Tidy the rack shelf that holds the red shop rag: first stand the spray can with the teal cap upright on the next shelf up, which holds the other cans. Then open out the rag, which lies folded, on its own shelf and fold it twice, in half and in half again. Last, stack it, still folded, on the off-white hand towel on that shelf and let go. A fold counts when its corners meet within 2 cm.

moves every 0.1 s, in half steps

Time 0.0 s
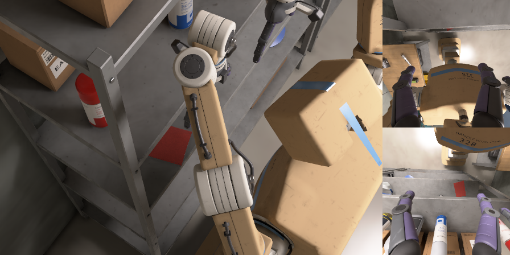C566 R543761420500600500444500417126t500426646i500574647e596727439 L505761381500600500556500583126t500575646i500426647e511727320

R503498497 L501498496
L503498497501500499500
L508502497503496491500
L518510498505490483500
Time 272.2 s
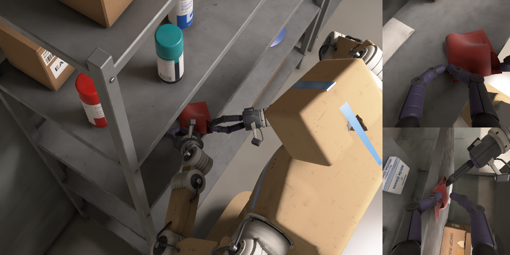C566 R515900425403520490480402498014t500484646i500515646e607849463 L489902423479568570597520510003t500510646i500491647e486852317

R501514496500500503500 Lt500505502
R501514499500500503500
R501514499500500503500 Lt500506502
R501510499
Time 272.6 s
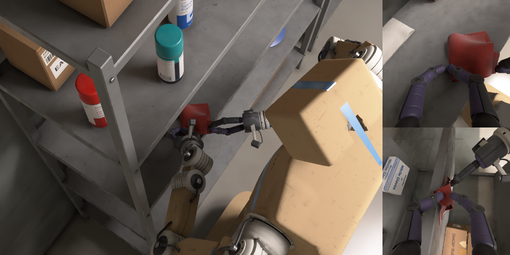C566 R515903425402518490483402498011t500487645i500515646e606852460 L489902423479568571597520510004t500511646i500491647e486852317

Lt500505502
Rt500496502
Rt500495502
hold
R503490500t500494502 Lt500503501
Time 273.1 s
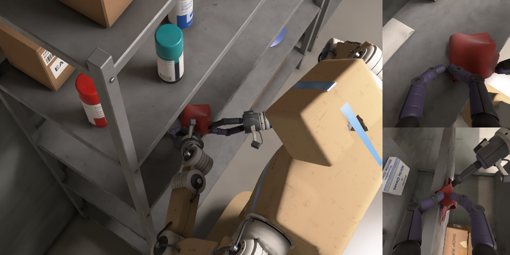C566 R515904425402517490483402498010t500488645i500515646e606852460 L489902423479568571597520510005t500512646i500491647e486852317

R504480501500500497500t500493503
R509476503501500496500
R511478503
R514480502500500497500t500501499
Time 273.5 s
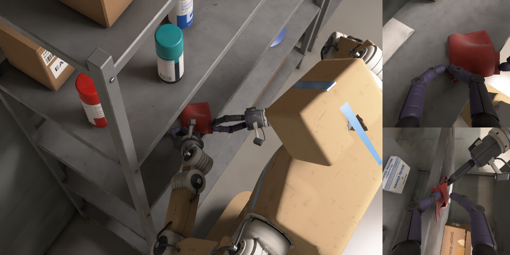C566 R517900426402520490480402498017t500481648i500515646e608849463 L489902423479568571597520510004t500511646i500491647e486852317

R517484502t500503498 Lt500503501
R520492502500500503500
R521500504500500506500 Lt500502501
R514502502500500506500t500501500e501504496
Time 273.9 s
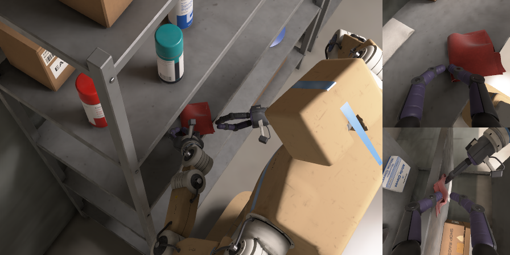C566 R521899427402519490482402498014t500484646i500515646e611848465 L489902423479568571597520510004t500511646i500491647e486852317

R506500500
hold
hold
hold
R507504498499500504500t500488500i500513500
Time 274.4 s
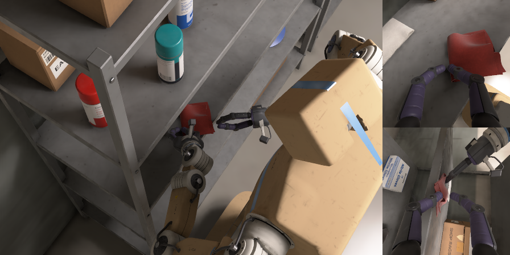C566 R521899427402517490483401498014t500484646i500515646e611848464 L489902424479568571597520510004t500511646i500491647e486852317

R513510498499500507500t500487500
R514512500500500508500 L504502496499502501500
R514512500500500508500 L508504494499504501500
R513512498500500508500 L511504494500504500500
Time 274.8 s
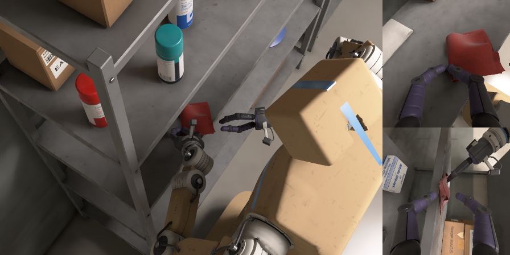C566 R524902428401511490489401499039t500472646i500527646e612851461 L490902423480568571598521508003t500510646i500491647e486852317

R514512500500502508500 L514502494500504500500t500503502
R514512500500502508500 L514502494499506501500t500504502
R514512500499500510500 L514502494499506501500
R513512498499500510500 L513502495500506500500t500505502
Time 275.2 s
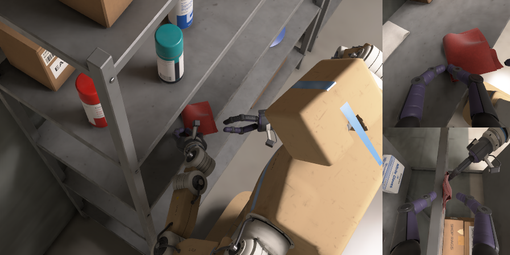C566 R527905428401504490496400500039t500472646i500528646e613855455 L492902423482568572598521505002t500509646i500491647e486852316

R514512497499500507500 L513502495
R510508498
L504502496499502501500t500506502
hold
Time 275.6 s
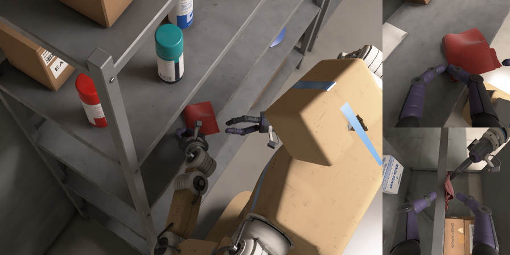C566 R528907428401502490498400500039t500472646i500528646e614858451 L494902423483567572598521503002t500509646i500491647e486852316

hold
R483496495t500505500i500496500
R467496491
R462496491t500505500i500496500
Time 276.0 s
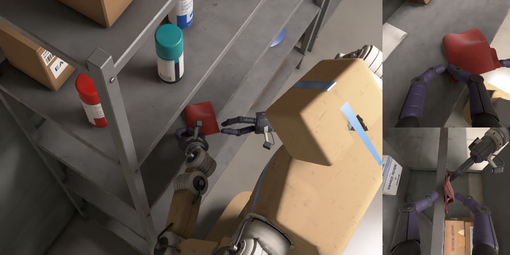C566 R524907427400502490498400500032t500476646i500525646e612858451 L494902423483567572598521503003t500510646i500491647e486852316

R466496492t500503500i500496500 Lt500506501
R470498494t500506498i500492498
R472498495t500501500i500498500
R474496495t500506499i500492498 Lt500505502
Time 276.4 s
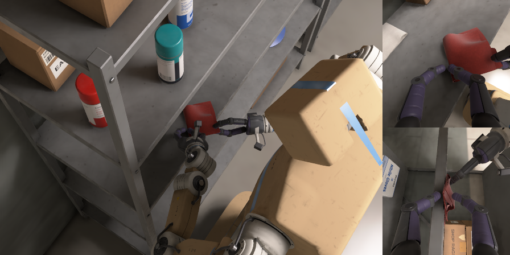C566 R517907427400502490498400500023t500480645i500520645e608859450 L494902423483567572598521503004t500511646i500491647e486852316

R479496494t500498501i500501501
R487498496i500502501
Lt500504502
hold
hold
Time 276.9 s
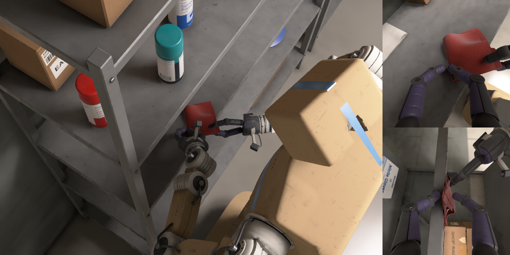C566 R515907426400502490498400500024t500480645i500521646e606859449 L494902423483567572598521503004t500511646i500491647e486852316

Rt500503501i500496500
Lt500504502
Rt500504500i500496500
Rt500506500i500496500
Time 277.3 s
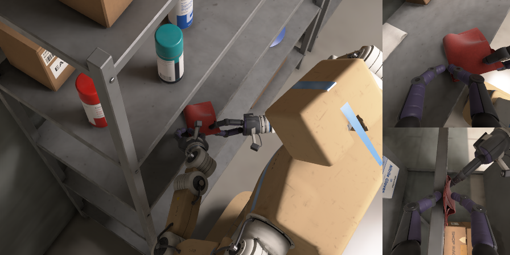C566 R515907426401502490498400500017t500482646i500517646e606859449 L494902423483567572598521503004t500511646i500491647e486852316

Ri500496500
Rt500505500i500496500
Rt500506499i500495500
Rt500506499i500495500
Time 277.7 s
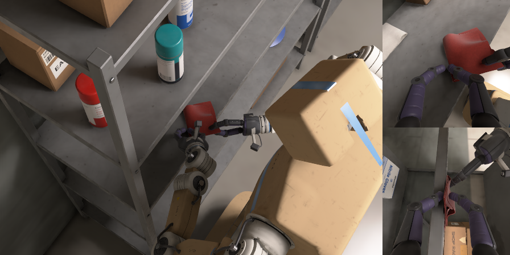C566 R515907426401502490498400500007t500488646i500512646e606859449 L494902423483567572598521503004t500511646i500491647e486852316

Rt500506500i500495500
Rt500505500i500495500 Lt500504501
Rt500505500i500494500
Rt500507499i500493499
Rt500507499i500497499
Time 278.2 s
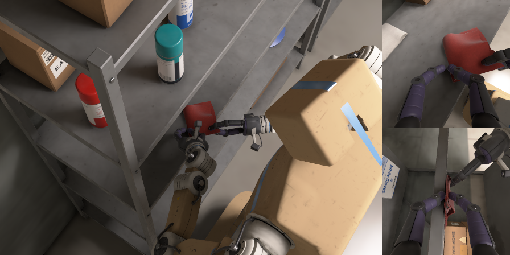C566 R515907426401502490498400500003t500491648i500511648e606859449 L494902423483567572598521503004t500511646i500491647e486852316

R497496500501502501500t500508496i500488495
Rt500517491i500475487
Rt500525486i500463478 Lt500503502
Rt500526484i500462476 Lt500503502
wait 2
Rt500526485
L500504497
hold
Lt500504501
L500500497
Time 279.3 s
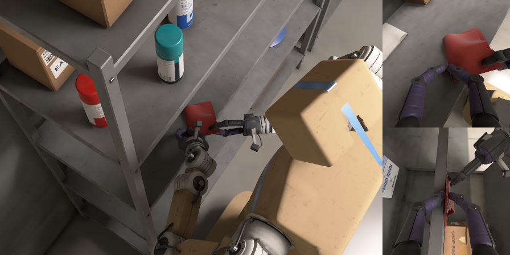C566 R515907426400502491498400500001t500492647i500510648e606859449 L494902423483567572598521503003t500510646i500491647e486852316

L500486497
L501470496
L504466490500500500500t500501500
R497492500 L505470483500500497500t500498499e488494489
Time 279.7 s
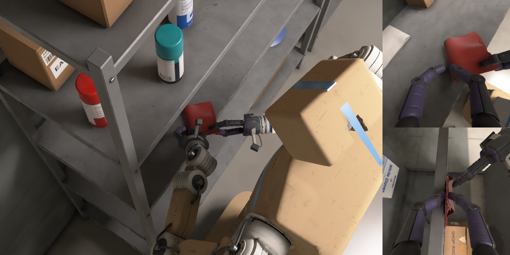C566 R515907426400502491498400500001t500492647i500510648e606859449 L494898422483568572598521503007t500514647i500491647e485852315

R497482500 L506476479501500493500t500497499
R497468500 L508478474503498489500
R494456503500500500500 L510484469502498486500
R492448503500500497500 L510488466502498486500
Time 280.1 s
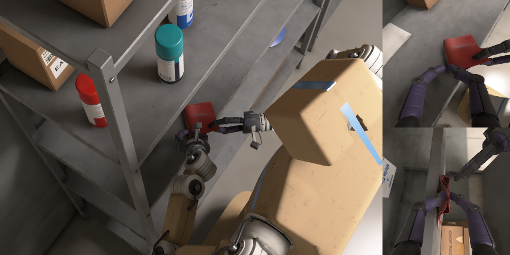C566 R514902426400502491498400500001t500492647i500510648e607856454 L496894417488568572599513504004t500511646i500491647e484852310

R489442506501500496500t500521489i500469483 L515492464504498484500
R486440509t500515493i500478490 L517494464504498484500
R479438510501502499500t500514494i500479491e488468539 L522496465501498487500
R473440513500504497500 L523498470501500490500
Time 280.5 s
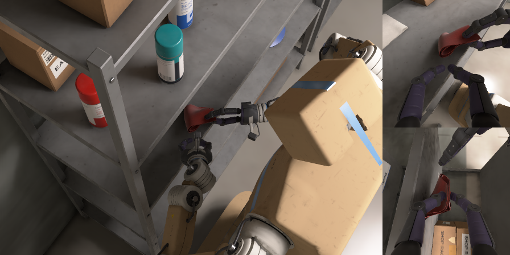C566 R511889429400505492495400499001t500492647i500510648e607849464 L500892409494568573600503506004t500511646i500491647e485853302

R469444515500504500500 L526500475503502494500
R467446518500504500500i500479490 L532500478503504497500
R464448518500504500500 L532502484503506500500
R461454518500504500500 L532506492501506501500e506504494
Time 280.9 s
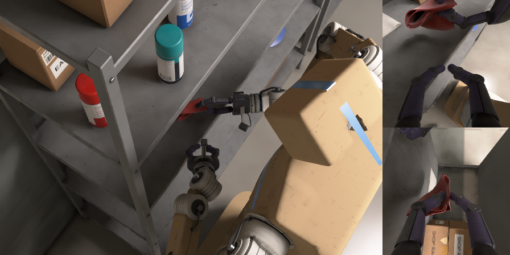C566 R504879432400506495494400500001t500492647i500510648e604844469 L505893405497567574600500504004t500511646i500491647e487855297

R457458520501506499500 L535510498503508500500
R452466518500506497500 L533512503503508500500
R447470518499506499500e461486507 L531514508500508500500
R445474520500506500500 L529516511500508500500
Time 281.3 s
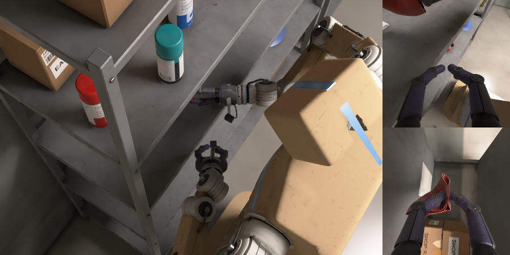C566 R493871437400507500493400500001t500492647i500510648e598841471 L513896406502566575600500498004t500511646i500491647e489856298

R443478520501506499500 L529518516503508500500
R442482517500506497500t500517492i500476488 L526518519503508500500
R442484517500506497500t500519490i500472485 L527518520503510500500
R442488517501506499500t500521489i500469483 L525518518500508500500
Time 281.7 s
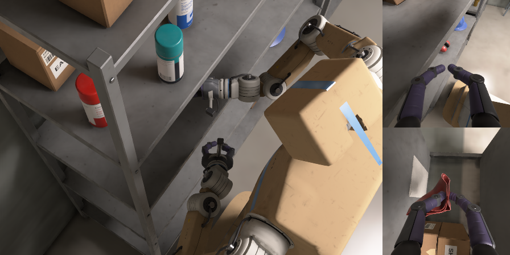C566 R479868442400508504492400501001t500492647i500510648e589840470 L519901411507565576600500491004t500511646i500491647e492858302

R442492517500504500500t500523487i500467480e453492489 L516510509500504500500
R445496514500504500500t500526485i500464477
R465496508t500527484i500463476
hold
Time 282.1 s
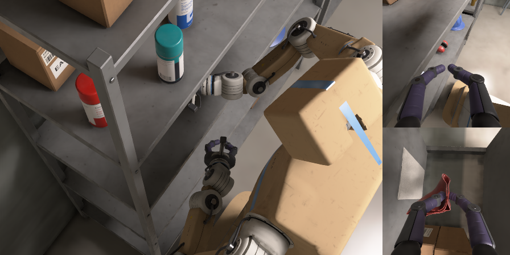C566 R468867446401508507492400501001t500492647i500510648e581839467 L520902412509565576599500489004t500511646i500491647e493858304

Rt500524486i500466479
Rt500518491i500474487
Rt500514493i500479490
hold
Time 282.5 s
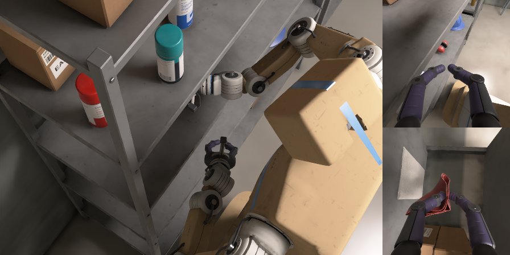C566 R468867446401508507492400501001t500492647i500510648e581839467 L521902412509565576599500489004t500511646i500491647e493858304

hold
hold
L501498499
L501502499e504508498
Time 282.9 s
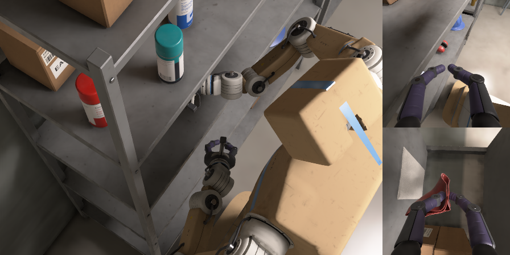C566 R468867446401508507492400501001t500491647i500510648e581839467 L520902412509565576599500489004t500511646i500491647e493858304

L501506499e515518495
Re497506506 L501510499e520524494
Re497508506 L503514497e520528494
Re497512509 L503520497e520532494
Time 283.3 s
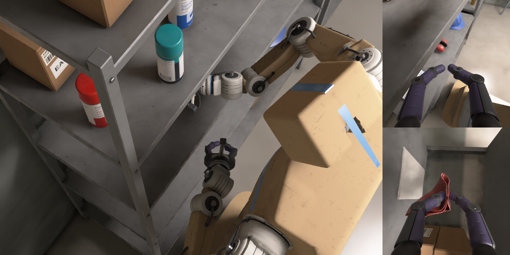C566 R468867446401508507492400501001t500491647i500510648e581840469 L520906412509565576599500489004t500511646i500491647e497863303

Re499512510 L501520499e520534497
R501494499e499514510 L501524499e520536497
Re500516511 L501530499e520540497
Re499520513 L500534497e518544498
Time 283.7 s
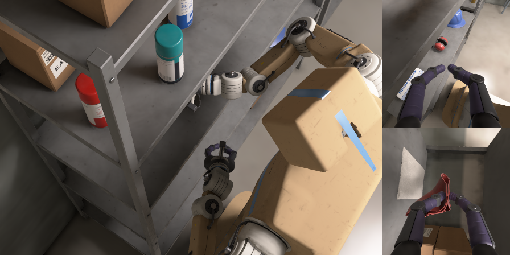C566 R468867446401508507492400501001t500491647i500510648e582843471 L520911412509565576599500489004t500511646i500491647e501871302

Re499520513 L500536497e518546498
Re499520513 L501536499e518546498
R501496496500500500500e497520511 L501538499e518546498
Re497520511 L501538499e517546500
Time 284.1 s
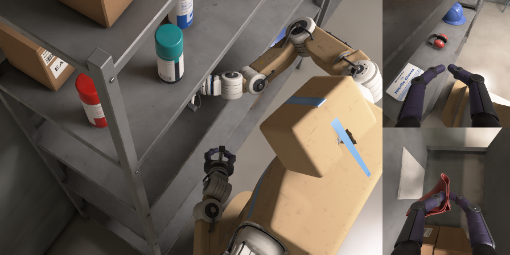C566 R468867446401509507491400501001t500491647i500510648e582848474 L520920412509565576599500489004t500511646i500491647e506881301

Re497520511 L503542497e518548498
Re497520511 L503542497e517548500
Re497520511 L501542499e517546500
Re497520511 L501542499e518546501
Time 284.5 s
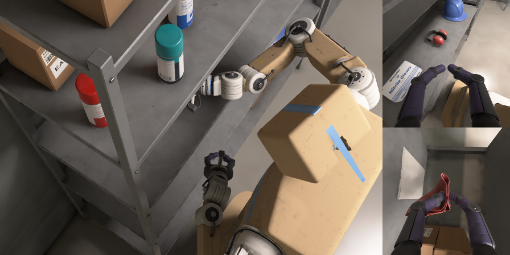C566 R468867446401509507492400501001t500491647i500510648e582852477 L521931412509565576599500489004t500511646i500491647e510891301

Re497518511 L500542497e518546501
Re497518511 L500540497e516544501
Re496518510 L501538499e514544502
Re496518510 L501538499e514544502
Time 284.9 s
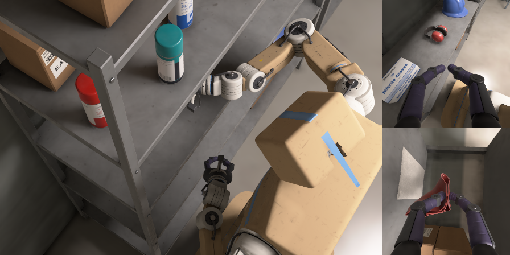C566 R468867446401509507491400501001t500491647i500510648e581856479 L520940412508565576599500489004t500511646i500491647e513901300

Re496518510 L501536499e514544502
Re496516510 L500532497e514544502
Re495514509 L501528499e513542504
Re496512507 L501526499e513534504
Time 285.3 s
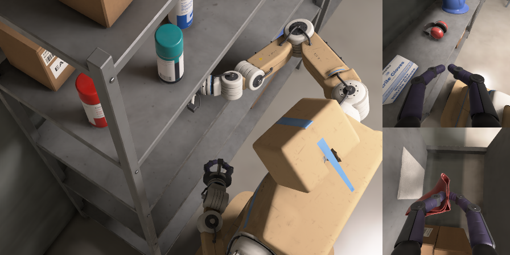C566 R468867446401508507492400501001t500491647i500510648e581860481 L520947412508565576599500489004t500511646i500491647e517911301

R501498499e497508506 L501520499e514526502
Re497506503 L500518497e514522502
L500514497e513518504
L501510499e513514504
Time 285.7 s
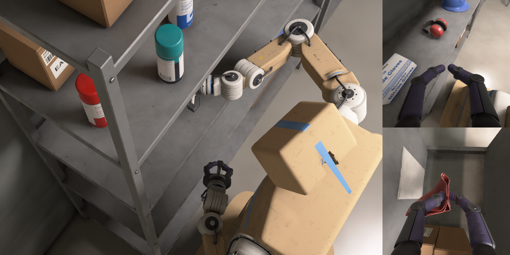C566 R468867446401508507492400501001t500491647i500510648e581862482 L520951412508565576599500489004t500511646i500491647e520916301

L501506499e514508505
Le513504504
hold
hold
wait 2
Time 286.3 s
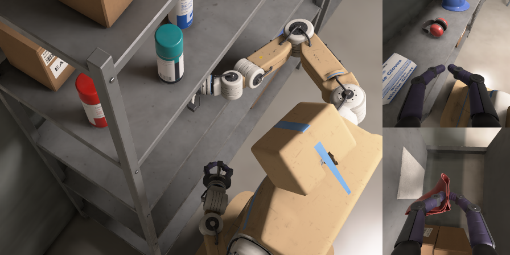C566 R468867446401509507492400501001t500491647i500510648e580862482 L520952412508565576599500489004t500511646i500491647e522917301

hold
hold
R469510515500508500500
R439520536500516500500
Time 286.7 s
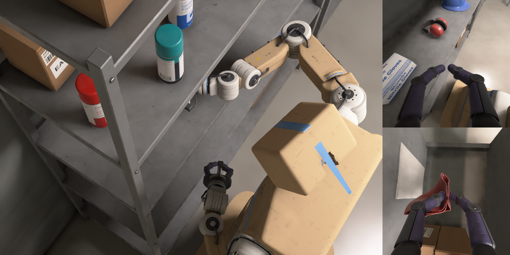C566 R464869449401509511491400501001t500491647i500510648e578863481 L521952412508565576599500489004t500511646i500491647e522917301

R428524542500518500500t500516492i500478489 L500500497
R429524540500518500500t500518491i500474487e445508468
R433522536500516500500t500520489i500471484
R438522527500512500500t500523488i500468482
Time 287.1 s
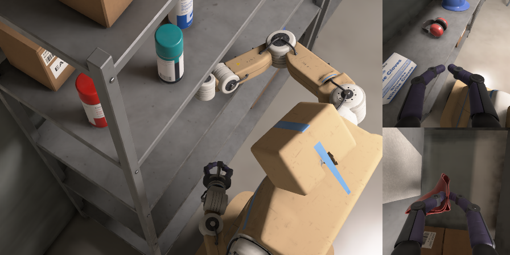C566 R448874458403509523491400502001t500492647i500510648e567865474 L520952412508565576599500489004t500511646i500491647e522917301

R444522521500510500500t500525486i500465479
R447522516500508500500t500527484i500463476
R456526508501506499500
R469528501501506499500
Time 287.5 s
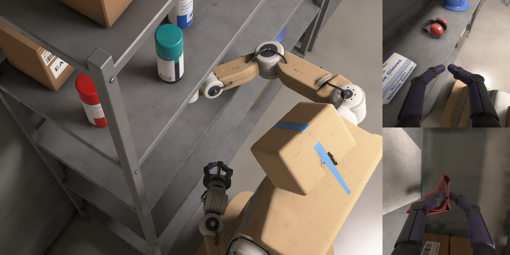C566 R438880461404509528491400503001t500492647i500510648e558868466 L520952412508565576599500489004t500511646i500491647e522917301

R483528492
R491528486499504499500e481508476
R494524480497504494500t500524486i500466479
R494518475497504492500t500518491i500474487
